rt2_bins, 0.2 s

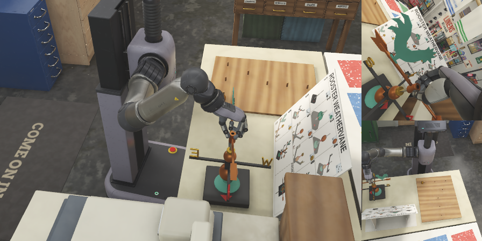R 424 -471 1041, 8 -11 -99, 98 21 6, 9, tips 13 28 104, 20 52 105, 5 48 105, -8 36 47. Base. Camera 486 -1252 1799, -19 71 -67, 97 25 -1

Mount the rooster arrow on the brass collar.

0 128 129 124 128 128 128 255 128 128 128 128 128 128 128 128 128 128 128 128 128 128 128
